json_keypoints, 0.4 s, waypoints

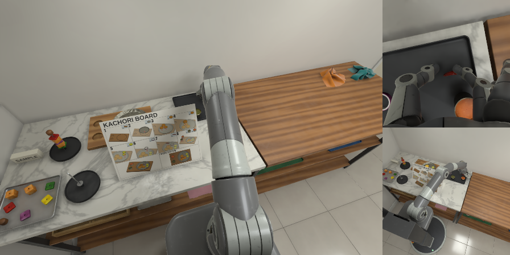R 876 -228 28, 40 -9 -91, -25 -97 -2, 31, tips 0 -29 176, 30 125 157, 0 26 178, -30 123 159. Base. Camera 14 135 828, 61 -18 -77, -28 -96 0
{"arm": {"points": [828.0, -217.9, 137.6, 882.7, -203.6, 28.7, 869.7, -253.3, 27.7], "thumb": [0.0, -28.7, 176.0], "index": [30.3, 124.9, 156.6], "middle": [0.0, 26.0, 177.5], "ring": [-30.3, 122.8, 158.8]}, "base": [0.0, 0.0, 0.000]}

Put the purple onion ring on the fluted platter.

{"arm": {"points": [799.2, -209.7, 138.2, 853.8, -195.1, 29.1, 840.6, -245.6, 28.2], "thumb": [0.0, -29.4, 175.9], "index": [30.3, 125.0, 156.5], "middle": [0.0, 26.1, 177.5], "ring": [-30.3, 125.0, 156.7]}, "base": [-0.1, 0.0, 0.000]}
